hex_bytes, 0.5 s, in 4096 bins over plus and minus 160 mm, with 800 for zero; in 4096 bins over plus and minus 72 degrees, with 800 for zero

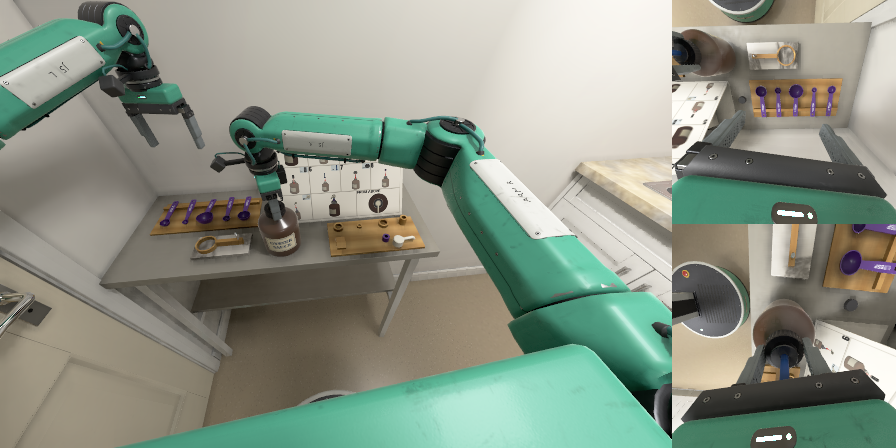R -163 399 445, 0 100 0, -38 0 93, 53. L -390 255 523, 0 100 0, -100 0 8, 110. Camera 548, 0 72 69, 100 0 0

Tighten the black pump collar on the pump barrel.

8008047CF8018007F96597FB801804800800800000
